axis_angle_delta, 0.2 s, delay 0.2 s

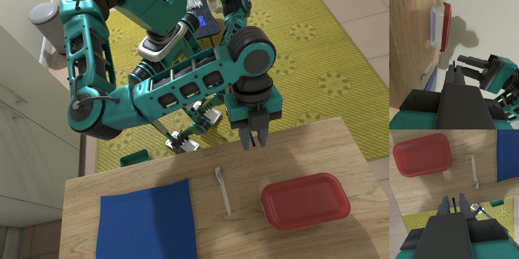R 525 -276 130, 20 -21 -96, -71 -70 0, 26. L 488 -232 108, 70 -71 0, 0 0 100, 4. Camera 597 -480 600, -37 30 -88, 82 56 -15

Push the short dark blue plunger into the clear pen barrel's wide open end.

right position: -2.3 -5.6 -2.1; rotation: -0.66 -0.75 -0.01 3.3; gripper: 3.2
left position: 0.0 0.0 0.0; gripper: 0.0
